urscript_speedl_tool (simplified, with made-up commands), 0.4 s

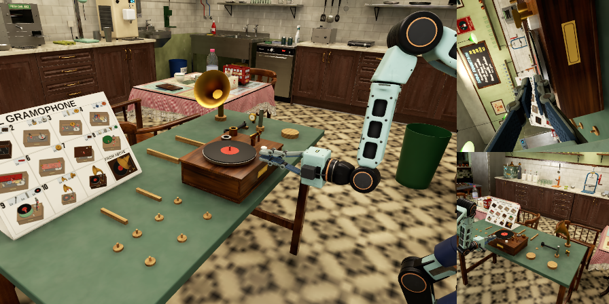R 128 398 836, -83 6 56, 5 100 -3, 7. Base. Camera 530, 1 42 91, 100 -3 0

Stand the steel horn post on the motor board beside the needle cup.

speedl(in_tool([0.010, -0.004, -0.004, -0.05, -0.04, -0.05]), a=5)
rq_move(239)
set_base([0.000, 0.000, 0.000])
